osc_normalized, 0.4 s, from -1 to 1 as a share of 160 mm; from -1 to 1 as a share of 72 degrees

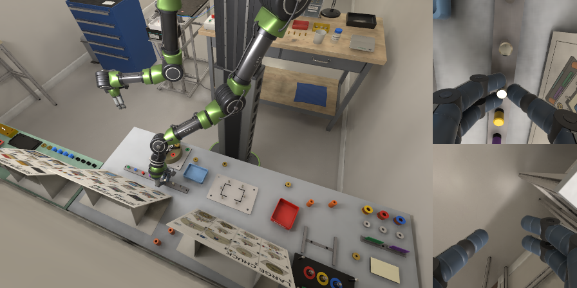R 276 -579 962, -1 0 -100, 64 77 0, 34, tips 0 -26 146, 12 25 147, -12 25 146. L 532 -71 891, 0 0 -100, 99 14 0, 2, tips 0 10 145, 12 -8 147, -12 -9 147. Base. Camera 762 405 1808, -48 -32 -81, -50 86 -4

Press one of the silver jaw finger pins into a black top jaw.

[0.000, 0.000, 0.000, 0.000, 0.000, 0.000, 0.46, 0.000, 0.000, 0.000, 0.000, 0.000, 0.000, 0.000, 0.000, 0.000, 0.000, 0.000, 0.000, 0.000, 0.000, 0.000, 1.00, 0.000, -0.009, -0.002, 0.000, 0.008, -0.001, 0.000, 0.000, 0.000, 0.000, 0.000, 0.000]
